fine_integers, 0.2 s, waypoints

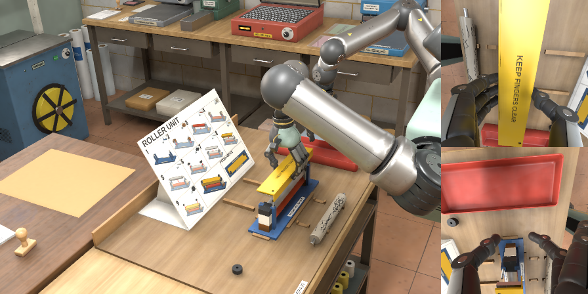R 468 -241 991, 0 0 -100, -100 -1 0, 48, tips 0 -33 145, 23 102 130, 0 32 147, -23 103 129. L 485 0 1006, -7 0 -100, 100 0 -7, 48, tips 0 34 144, 23 -32 147, 0 -32 147, -23 -32 147. Base. Camera -54 1201 1825, 47 -73 -49, -86 -51 -5
46807,-24121,99088,22260,-22141,-70,4783,0,-3346,14484,2303,10214,12966,0,3207,14675,-2303,10267,12916,48501,39,100573,-21790,-21868,746,4791,0,3387,14431,2303,-3172,14662,0,-3174,14667,-2303,-3175,14679,0,0,0

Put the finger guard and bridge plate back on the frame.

46751,-24093,99128,22261,-22139,-47,4769,0,-3335,14492,2303,10254,12953,0,3197,14682,-2303,10272,12930,48482,74,99796,-21790,-21860,767,3329,0,700,13637,2303,-1626,14342,0,-1628,14346,-2303,-1626,14358,14,2,1
